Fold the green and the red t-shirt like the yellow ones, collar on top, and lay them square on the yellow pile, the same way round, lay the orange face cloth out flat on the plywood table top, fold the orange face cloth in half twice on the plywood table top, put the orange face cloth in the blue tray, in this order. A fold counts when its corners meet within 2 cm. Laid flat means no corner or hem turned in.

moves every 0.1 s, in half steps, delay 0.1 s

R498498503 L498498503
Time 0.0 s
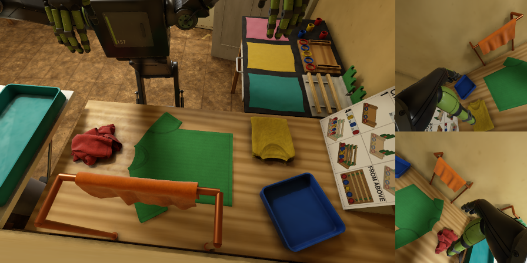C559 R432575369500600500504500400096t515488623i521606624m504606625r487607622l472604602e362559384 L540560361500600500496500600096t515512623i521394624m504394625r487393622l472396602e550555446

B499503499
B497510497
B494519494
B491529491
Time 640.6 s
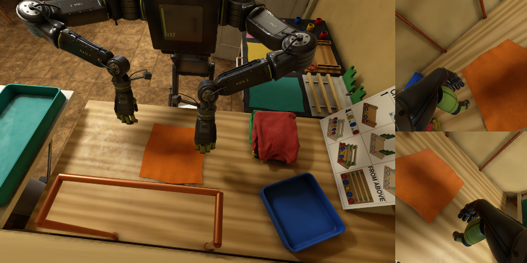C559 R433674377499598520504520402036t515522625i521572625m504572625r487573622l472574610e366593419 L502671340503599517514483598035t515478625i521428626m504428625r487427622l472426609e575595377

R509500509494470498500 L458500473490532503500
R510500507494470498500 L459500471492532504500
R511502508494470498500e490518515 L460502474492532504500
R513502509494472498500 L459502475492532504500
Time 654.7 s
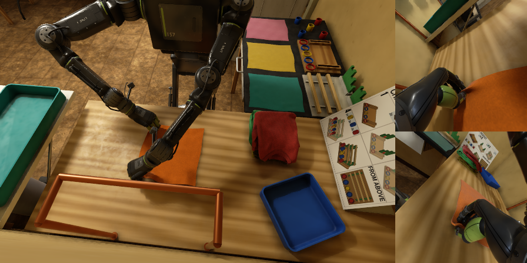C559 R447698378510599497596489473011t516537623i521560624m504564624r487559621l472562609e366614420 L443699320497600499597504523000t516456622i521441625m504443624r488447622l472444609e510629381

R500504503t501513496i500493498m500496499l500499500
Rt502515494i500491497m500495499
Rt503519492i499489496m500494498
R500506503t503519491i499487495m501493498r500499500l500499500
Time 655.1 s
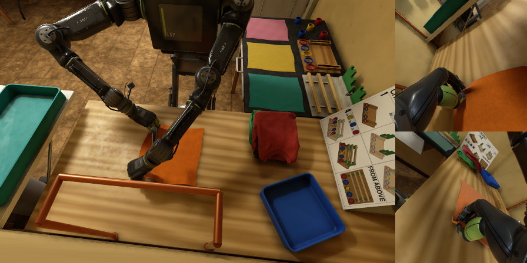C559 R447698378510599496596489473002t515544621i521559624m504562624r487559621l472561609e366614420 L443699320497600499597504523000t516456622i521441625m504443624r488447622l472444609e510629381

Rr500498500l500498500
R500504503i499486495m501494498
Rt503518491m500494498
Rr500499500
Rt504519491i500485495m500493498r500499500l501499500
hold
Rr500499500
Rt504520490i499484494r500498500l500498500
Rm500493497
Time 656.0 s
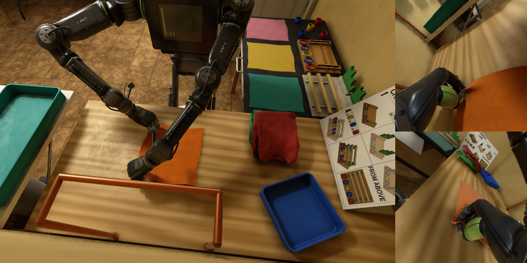C559 R447698377511599496596489473000t515544621i521558625m504559624r487556621l473557609e366614420 L443699320497600499597504523000t516456622i521441625m504443624r488447622l472444609e510629381

hold
Rm500493498
R502500504 L505498503
R503490502502500504500t504521490 L507488505
R508478503504498505500i499484494r500499500 L509476504499502502500
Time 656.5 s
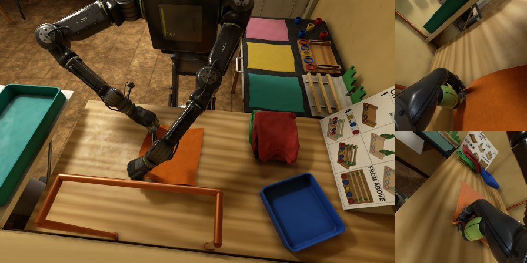C559 R447698377510599497596490473000t515544621i521558625m504558624r487555621l473556609e366613420 L443698320497600499597503523000t516456622i521441625m504443624r488447622l472444609e513629380

R517466504503498507500l500499500 L512462504498504503500i499517494l500501500
R523460502503500507500t503521490i499483494m500493497 L518456503498504503500m500506498
R524458500503500507500r500499500 L520456502500504503500
R526462499501500508500t503522489l500499500 L522460501500504503500t502477489i498518493r500501500
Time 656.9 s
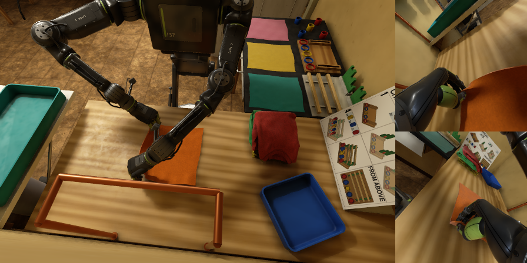C559 R451690377505600500596495474000t515544622i521558625m504558624r487554621l472556609e368608416 L446690320495600498598505520000t516456622i522442625m504444624r488447622l472445609e524626376

R528464498501500508500t503523489i499483493m501493497r500498500e521470471 L523462499499504504500l500501500e534482487
R531466498501500508500l500499500 L528466498499502504500
R537470500503500510500 L533466499499502504500m501506497r500501500
R540472499503500510500 L534470500500504507500t503477488m501507497
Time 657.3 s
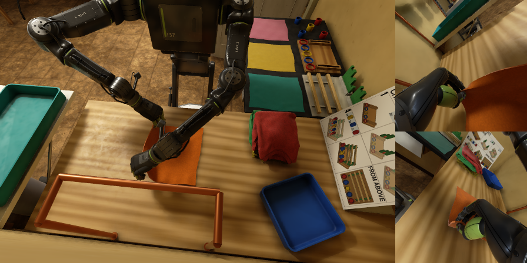C559 R457683377498600501596502474000t515544622i523557626m504558624r487552622l472555609e373602409 L451683319492600498598508518000t515456622i519441626m504444624r488448622l472446609e533623373

R540474499503500510500 L536472498500504507500
R540476499501500508500 L537476500498502506500
R542480500501500508500 L540478499498502506500
R543482499502500511500 L541480497500502507500
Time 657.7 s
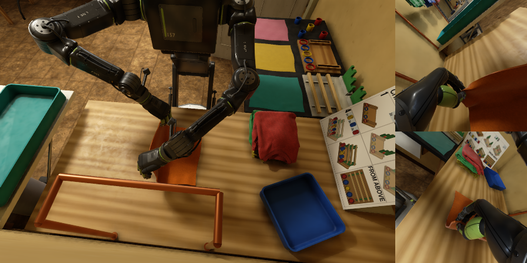C559 R465678376492600503596509474000t515544622i523557625m504558624r487552622l472554609e380598402 L459678318487599497598513516000t515456622i519441626m504444624r488448622l472446609e543622372

R543482499502500511500 L541484497500502507500
R544486497503500510500e553482464 L543488499499502509500i500519492
R546492498503500510500 L543490501499504509500
R544498497503500510500 L542496500499504509500
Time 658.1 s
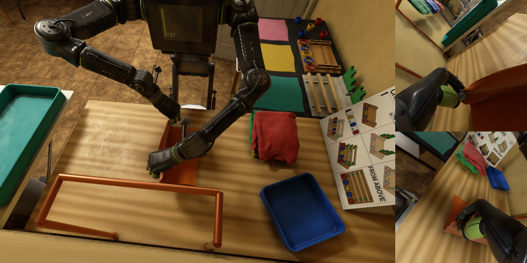C559 R474676375484599505595517474000t515544622i523557625m504558624r487552622l472554609e391595394 L468675318481598497597520513000t515456622i519441626m504444624r488448622l472446609e553624374

R544502497501500508500 L541502497500502507500e526510509
R541506497501500508500 L540508496500502507500e523510509
R541510497501500508500 L540510496499502509500
R541514497503500510500l500499500 L538514498499504509500
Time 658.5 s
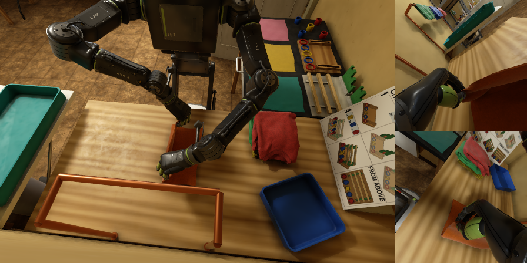C559 R483678374477597507594524475000t515545622i523557625m504558624r487552622l472554609e403595388 L476677316475597496596526511000t515456622i519441626m504444624r488448622l472446609e559627376

R543514499503500510500 L537514500499504509500
R540518499500500510500 L537518500499502509500
R537522500500500510500 L536522501500502507500
R533526499501500508500 L533528502500502507500
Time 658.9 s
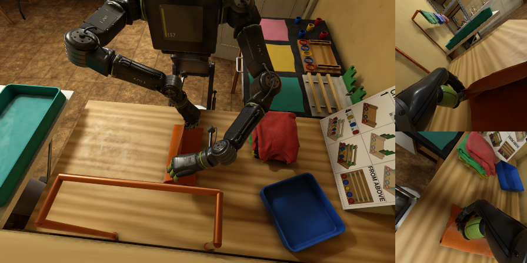C559 R492682373469595509591532475000t515545622i523557625m504557624r487552622l472554609e416597384 L485681316468595496594532509000t515456622i519441626m504444624r488448622l472446609e563632379

R528528498501500508500 L530530499500502507500
R523528499501500508500e545518493 L524526497500502507500
R517522500501500506500e535512496 L514518498
R510512500 L507510500499500502500
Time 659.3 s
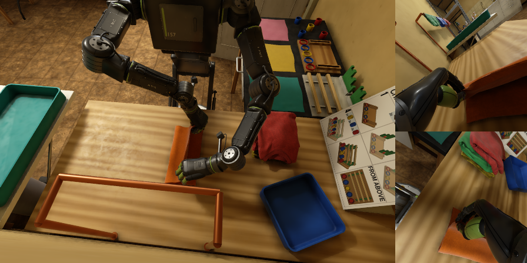C559 R498688372464593511589538476000t515545622i523557625m504557624r487552622l472553609e425601382 L490687315463593497593537508000t515455622i519441626m504444624r488448622l472446609e563636381

L502504504
R499496502500500500500
hold
hold
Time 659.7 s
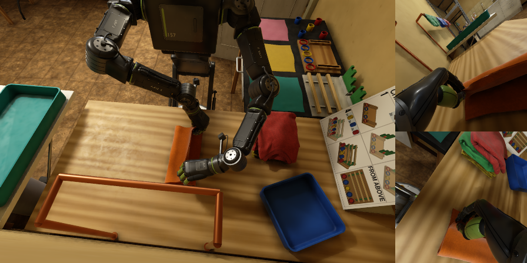C559 R498688372463592511589538476000t515545622i523556625m504558624r487552622l472553609e426601382 L490688315463593496593537508000t515455622i519441626m504444624r488448622l472446609e563637381

Rt504522489m500492497
R498498503 L497498500
R495498504 L494496501
Ri497483493r500499500
R496498502 L496496502
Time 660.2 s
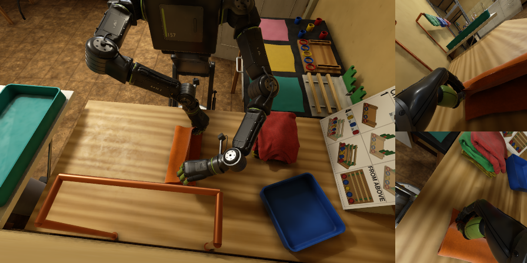C559 R498688372463592511589538476000t515545622i523556625m504557625r487552622l472553609e426601382 L490688315463593496593537508000t515455622i519441626m504444624r488448622l472446609e563636381

Rt504522489
hold
L499498502
R503500502500500503500r500499500 L502502501500502503500
R509504504501498506500m501492497 L504506501501502506500
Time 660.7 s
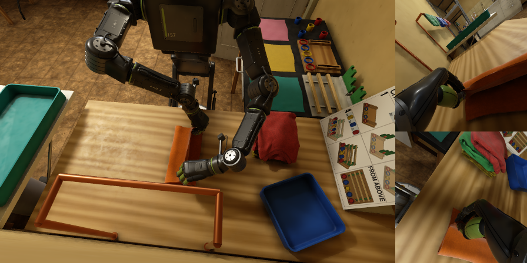C559 R498689372463592511589539476000t514546622i524555625m504557625r487552622l472553609e427601382 L490688314462593497592538507000t515455622i519441626m504444624r488448622l472446609e562637380

R514510505500496510500 L510510500500504507500
R517512504501496513500t504522489l500499500e537522500 L517514497500504507500e483504500
R519512504503496512500e539530501 L517516497500504507500e472502495
R519514504503496512500e538530502 L514514498500504507500e465500494
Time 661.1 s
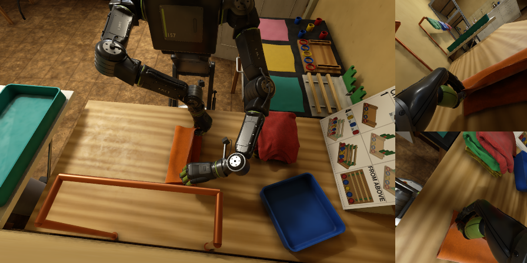C559 R501691372455588511586547479000t514546622i524555625m504557625r487552622l472553609e434605382 L493692314457590498590543505000t515455622i519441626m504444624r488448622l472446609e558638380

R517514504502496511500e536528504 L511514498498504506500
R515516506500496510500r500498499e531530505 L513516499498502506500
R511514505501496508500e525528506 L508510499e461496489
R508510506e518522506 L504506501499500502500e459490488
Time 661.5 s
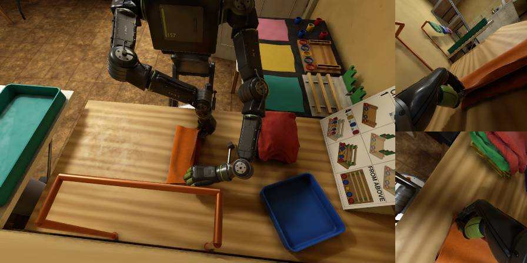C559 R504695372447584511582554483000t514546622i524555625m504557625r487552622l472553609e441611383 L496695313453588499588547503000t516455622i519441626m504444624r488448622l472446609e552639379

R504502505502498501500e508512503 Le473488490
R501500506500498500500 Le489496495
L499494502
hold
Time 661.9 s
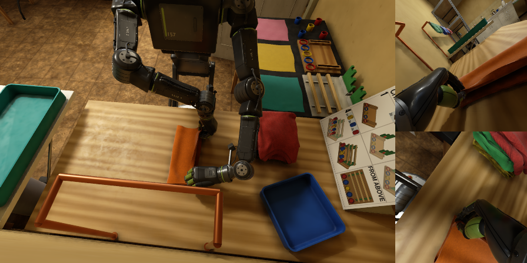C559 R505696372447584511582554484000t514546622i524555625m504557625r487552622l472553609e442613383 L496696313453588499588547503000t516455622i519441626m504444624r488448622l472446609e549637379

hold
L498494503500500500500
hold
L499494502
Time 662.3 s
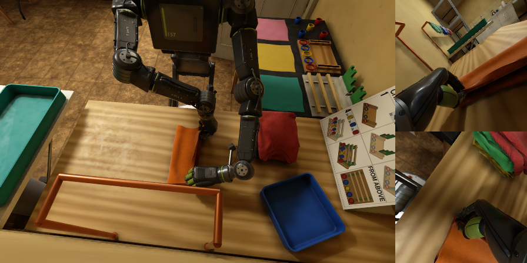C559 R505696372447584511582554484000t514546622i524555625m504557625r487552622l472553609e442613383 L496696313452588499588548502000t516455622i519441626m504444624r488448622l472446609e549637378

Re494512501 L500496503
R499498504500500497500e489522502
Re489520502 L501496506
R499496504500500497500 L498492506498500499500
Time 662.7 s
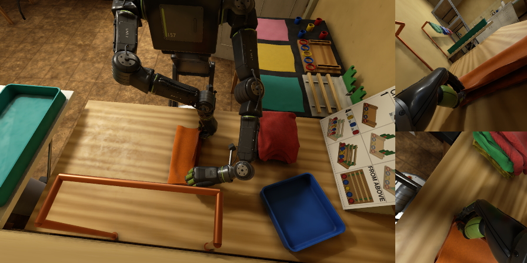C559 R505696372447584510583554483000t514546622i524555625m504557625r487552622l472553609e440615383 L496696313452588499588548502000t516455622i519441626m504444624r488448622l472446609e550638379

R499498504500500497500e490518503
R499498502500500497500e487524505 L499494504
R496498502500500497500t504521489r501499500e490518503 L499496504t503479489i501518493m501506497
Rt503510495i496492496m500497498r501503500l500505501e493512503 Lt502490495i502511496m500501499r500495500l500495500
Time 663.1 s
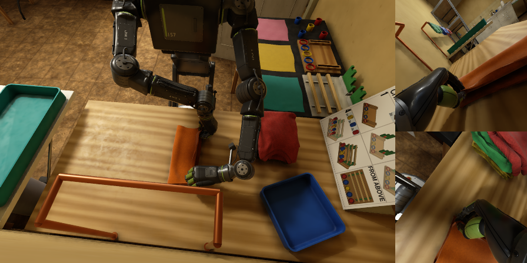C559 R505696372449585510584552483000t514546622i524555625m504557625r487552622l472553609e438619384 L496696313453588499588547502000t516455622i519441626m504444624r488448622l472446609e552638379

Rt501493501i497503499m500504500r500510500l499510501 Lt500508501i502499499m500493500r500493499l500492500
Rt501483502i499509500m500508500r501508499l500512500 Lt499517503i501492500m500489501r500488500l501487500
R499498502t502481503i499510500m500508500r500508499 Lt498519503i500491500m500489501r500492500l500491500
Rt501485502r500507500l501507500 L498496506m500494501r500491501l500492500
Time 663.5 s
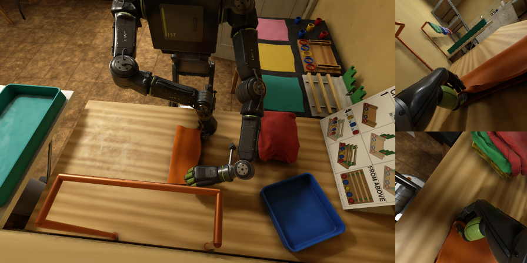C559 R505696372449586510584552483016t515533623i522563625m504564625r488561621l472564609e438620384 L497696313453588499588547502019t515469624i521435626m504434625r488438621l473434609e551638379

Rt500495501i499503500m500502500r500505500 Lt500505500i500497500
Lt500502500r500496500
Lt500502500i500501500
Rt500501500
L500498507
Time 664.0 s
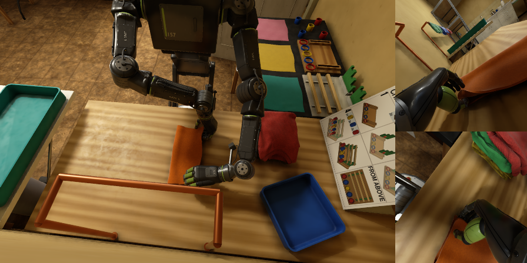C559 R505696372449586510584552483023t515528624i521566625m504566625r488566621l473568610e438620384 L497696313453588499588547502026t515473624i521433626m504432626r488432622l472431609e552638379

hold
hold
R502498501500500497500e495516504 L504498505500500497500
R504496501499500494500e492520504 L510498503499500494500t500503501
